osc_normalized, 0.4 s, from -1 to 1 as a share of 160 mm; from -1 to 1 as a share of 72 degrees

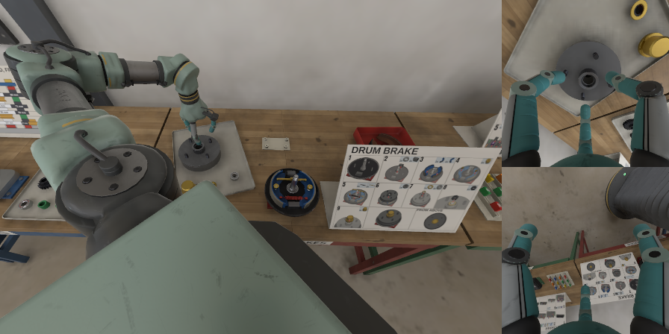R 363 -405 460, 0 0 -100, 0 100 0, 142, tips 0 -82 147, 71 41 147, -71 41 147. L 297 589 146, 1 0 -100, -68 -73 0, 68, tips 0 42 147, 36 -21 147, -37 -21 147. Base. Head 48 54. Camera 72 55 683, 39 44 -81, 74 -67 0

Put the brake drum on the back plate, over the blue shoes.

[0.000, 0.002, 0.000, 0.000, 0.000, 0.000, -1.00, 0.000, 0.000, 0.000, 0.000, 0.000, 0.000, 0.000, 0.000, 0.000, -0.065, 0.103, -0.251, 0.000, 0.000, 0.000, 0.04, 0.000, 0.000, 0.000, 0.000, 0.000, 0.000, 0.000, 0.000, 0.000, 0.000, 0.000, 0.000, 0.000, 0.000]
